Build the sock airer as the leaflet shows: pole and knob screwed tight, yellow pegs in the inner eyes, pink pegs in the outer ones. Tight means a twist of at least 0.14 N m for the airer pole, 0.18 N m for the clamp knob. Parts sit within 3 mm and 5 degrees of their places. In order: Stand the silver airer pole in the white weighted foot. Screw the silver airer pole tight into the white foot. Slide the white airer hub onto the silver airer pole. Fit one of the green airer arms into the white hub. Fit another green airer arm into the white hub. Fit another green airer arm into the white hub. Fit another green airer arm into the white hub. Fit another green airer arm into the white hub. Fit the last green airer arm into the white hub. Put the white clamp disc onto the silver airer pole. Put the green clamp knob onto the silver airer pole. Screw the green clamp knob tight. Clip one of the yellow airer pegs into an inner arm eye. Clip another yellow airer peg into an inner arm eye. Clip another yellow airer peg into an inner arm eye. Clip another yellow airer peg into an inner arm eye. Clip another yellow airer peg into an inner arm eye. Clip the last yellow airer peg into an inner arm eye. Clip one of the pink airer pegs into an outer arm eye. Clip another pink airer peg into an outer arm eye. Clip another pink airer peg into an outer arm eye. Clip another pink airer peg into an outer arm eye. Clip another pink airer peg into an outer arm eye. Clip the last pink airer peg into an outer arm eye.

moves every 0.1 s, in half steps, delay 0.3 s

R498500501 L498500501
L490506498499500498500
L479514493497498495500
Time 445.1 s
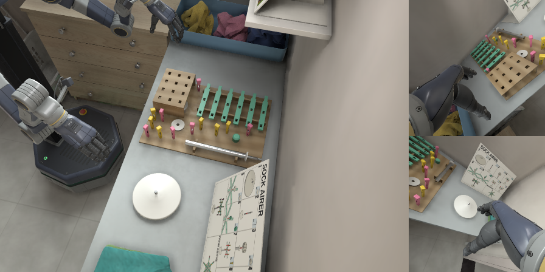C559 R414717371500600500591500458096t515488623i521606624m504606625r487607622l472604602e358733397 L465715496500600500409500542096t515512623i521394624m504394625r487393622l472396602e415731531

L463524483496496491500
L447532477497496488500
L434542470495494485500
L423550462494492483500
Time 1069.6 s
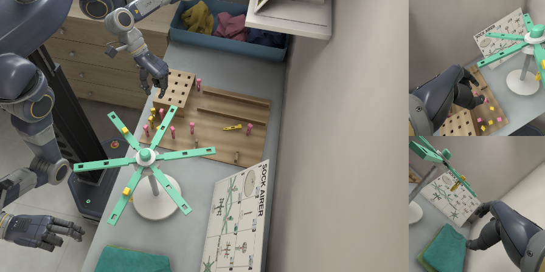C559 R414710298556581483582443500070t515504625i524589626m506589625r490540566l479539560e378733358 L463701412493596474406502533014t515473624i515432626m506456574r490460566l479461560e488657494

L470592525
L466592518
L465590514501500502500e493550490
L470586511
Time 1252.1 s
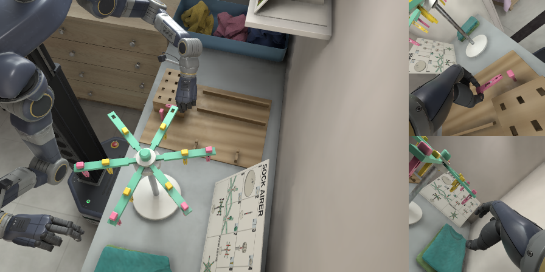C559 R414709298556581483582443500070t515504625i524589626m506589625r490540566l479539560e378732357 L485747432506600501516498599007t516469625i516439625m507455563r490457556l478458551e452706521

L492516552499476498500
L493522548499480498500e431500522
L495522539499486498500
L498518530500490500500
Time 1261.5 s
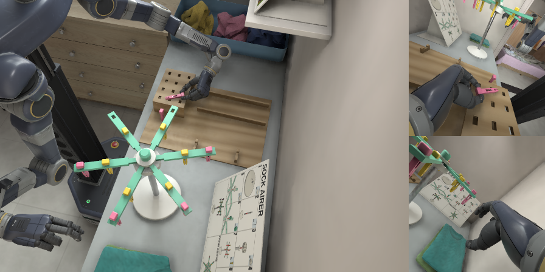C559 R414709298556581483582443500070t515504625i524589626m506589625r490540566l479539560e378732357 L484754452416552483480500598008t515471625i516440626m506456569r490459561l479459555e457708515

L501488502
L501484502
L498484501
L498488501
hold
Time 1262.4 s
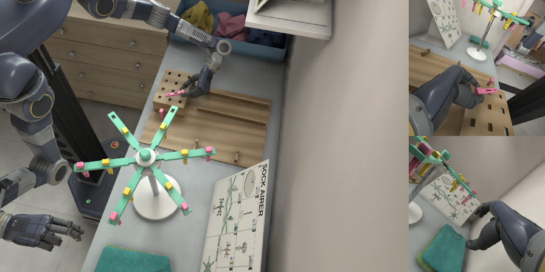C559 R414709298556581483582443500070t515504625i524589626m506589625r490540566l479539560e378732357 L484749452416552483480500598008t515472625i516440626m506456569r490459561l479459555e456707516

L498498501501502496500
L498492501499502490500
L496486501500504485500
L496482499499506482500
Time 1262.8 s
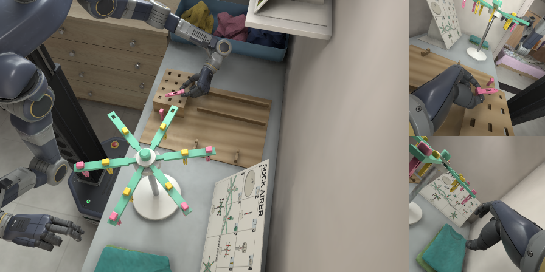C559 R414709298556581483582443500070t515504625i524589626m506589625r490540566l479539560e378732357 L484749452416552483481500598009t516472624i516440626m506456568r490459561l479459555e456707516

L498478499498506478500
L498474499497508476500e494486521
L496472495497508474500
L495472491497508474500
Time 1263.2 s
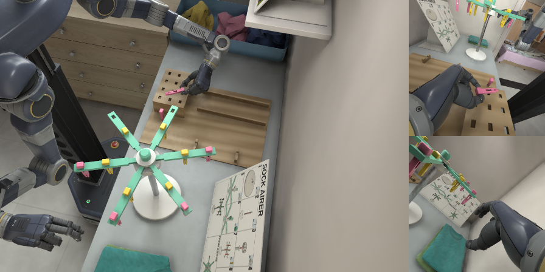C559 R414709298556581483582443500070t515504625i524589626m506589625r490540566l479539560e378732357 L484745452423562486484503599009t516472624i516440626m506456568r490459561l479459555e455706519

L495472489498508473500
L496472487498506473500
L497470484497506474500
L498468480497508474500
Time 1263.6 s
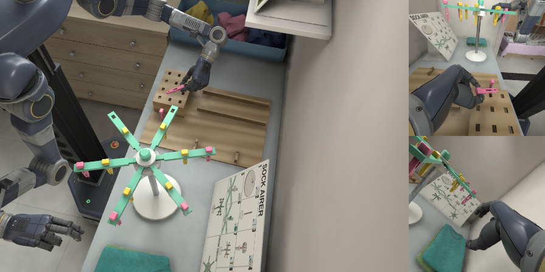C559 R414709298556581483582443500070t515504625i524589626m506589625r490540566l479539560e378733357 L484739450436576489491507599009t516472624i516440626m506456568r490459561l479459555e453704523

L498470480497508474500e506484507
L498472480497508474500
L498472480498508473500
L498470480498508473500
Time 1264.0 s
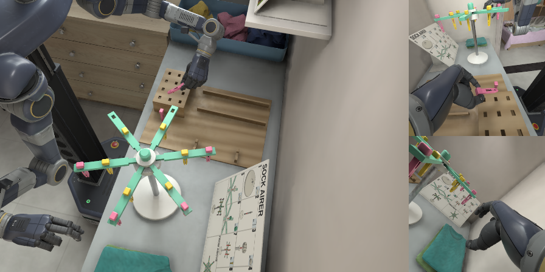C559 R414709298556581483582443500070t515504625i524589626m506589625r490540566l479539560e378733357 L484732447452587491499510600009t516472624i516440626m506456568r490459561l479459555e452702525

L498468478497506474500t502495499
L496468478497506474500
L495468476497508474500
L495464474497508474500
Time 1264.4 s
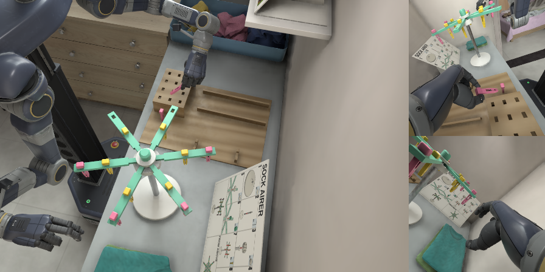C559 R414709298556581483582443500070t515504625i524589626m506589625r490540566l479539560e378732357 L485726442470595492507511599009t516472624i516440626m506456568r490459561l479459555e454699526

L494458471497508474500e523476500
L493454469499508475500
L490446467498508473500
L490440465497508474500
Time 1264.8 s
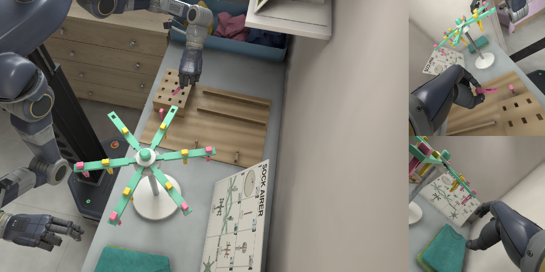C559 R414709298556581483582443500070t515504625i524589626m506589625r490540566l479539560e378732357 L485717436489599491515511598008t517472624i516440626m506456568r490459561l479459555e456697526

L492438465497508474500
L494436464497508474500t499496499e541452484
L493436462497506474500
L493436460497506476500
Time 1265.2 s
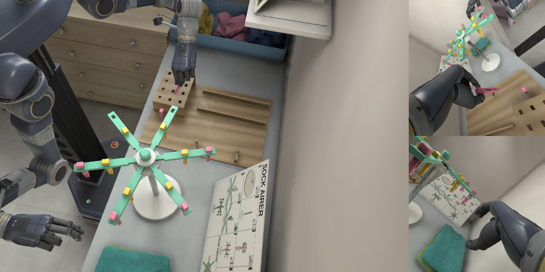C559 R414709298556581483582443500070t515504625i524589626m506589625r490540566l479539560e378733357 L484704429509599489523508597008t517472624i516440626m506456568r490459561l479459555e463690524

L490438457498506478500
L486442452498506480500
L484444446499506482500e541436455
L483448442497504484500
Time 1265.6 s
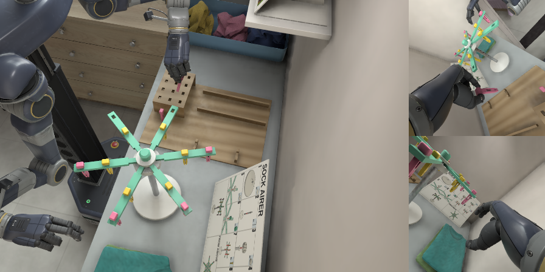C559 R414709298556581483582443500070t515504625i524589626m506589625r490540566l479539560e378733357 L484689420527595487529505596009t516472624i516440626m506456568r490459561l479459555e473679519

L480460439497504488500
L477474436499504490500
L478492440e523462443
L481508447499500496500
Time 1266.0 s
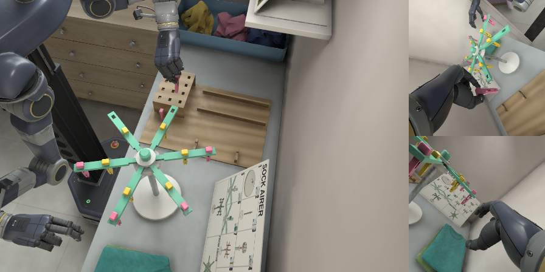C559 R414709298556581483582443500070t515504625i524589626m506589625r490540566l479539560e378732357 L481677408539591484533502594008t516472624i516440626m506456568r490459561l479459555e482665509

L484516461
L488514474
L493510490
hold
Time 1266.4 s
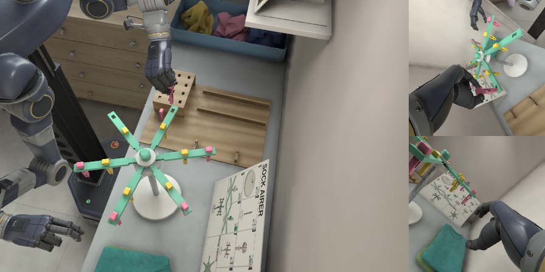C559 R414709298556581483582443500070t515504625i524589626m506589625r490540566l479539560e378733357 L477675395542589484534500594008t516472624i516440626m506456568r490459561l479459555e487657496

hold
hold
L504504499500502500500
L508506498500504500500
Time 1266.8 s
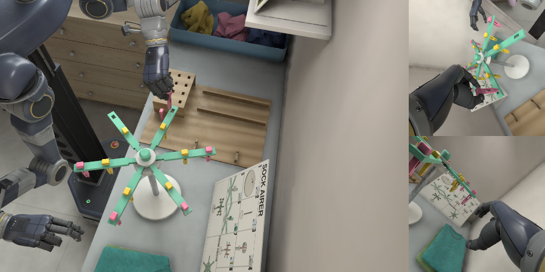C559 R414709298556581483582443500070t515504625i524589626m506589625r490540566l479539560e378733357 L476677392542589484534501594008t516472624i516440626m506456568r490459561l479459555e488657493

L508508500500504500500
L506508500
hold
hold
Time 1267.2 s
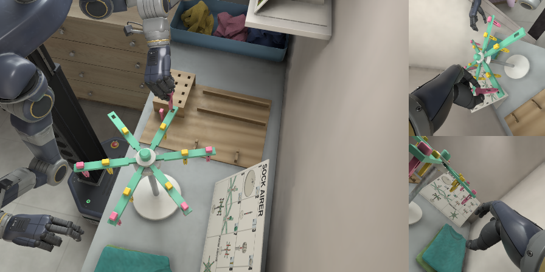C559 R414709298556581483582443500070t515504625i524589626m506589625r490540566l479539560e378733357 L477677392542589483536501593008t516472624i516440626m506456568r490459561l479459555e488658493

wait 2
L498506501
L498508501
L496508501
L498508501
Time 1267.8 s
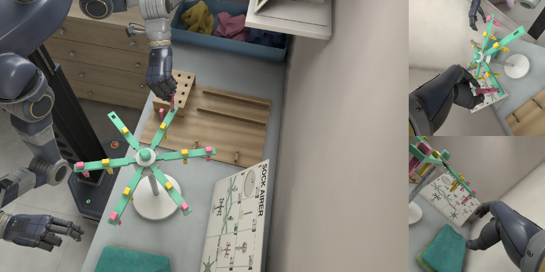C559 R414709298556581483582443500070t515504625i524589626m506589625r490540566l479539560e378733357 L478678392542589483536501593008t516472624i516440626m506456568r490459561l479459555e488659493

L499510502
L499512502
L501510502
L500508500
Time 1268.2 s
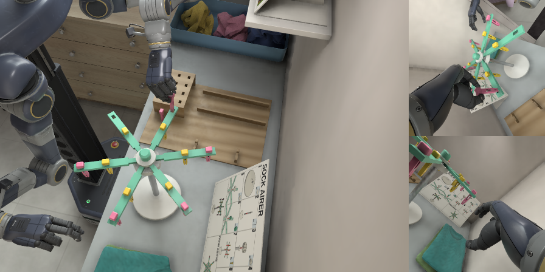C559 R414709298556581483582443500070t515504625i524589626m506589625r490540566l479539560e378733357 L478679392542589483536501593008t516472624i516440626m506456568r490459561l479459555e488660493

hold
hold
hold
L499504502
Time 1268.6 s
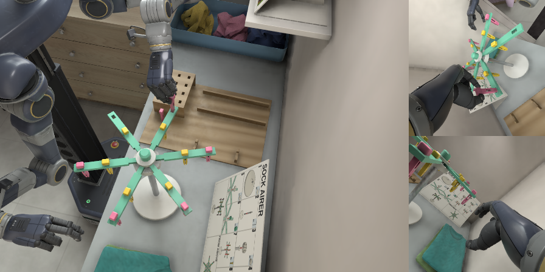C559 R414709298556581483582443500070t515504625i524589626m506589625r490540566l479539560e378733357 L478681392542589483536501593008t516472624i516440626m506456568r490459561l479459555e488661493

L499508502
L498510501
L496512501
L496514501
L499514502
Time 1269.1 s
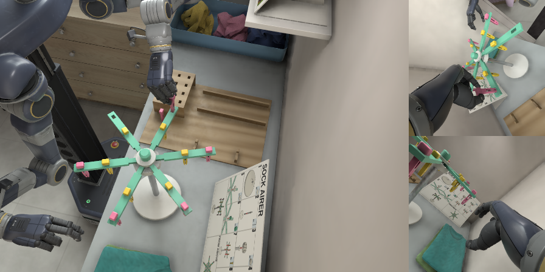C559 R414709298556581483582443500070t515504625i524589626m506589625r490540566l479539560e378733357 L478682392542589483536501593008t516472624i516440626m506456568r490459561l479459555e488662493

L499514502
L499514502
L498514501
L498514501e499500504
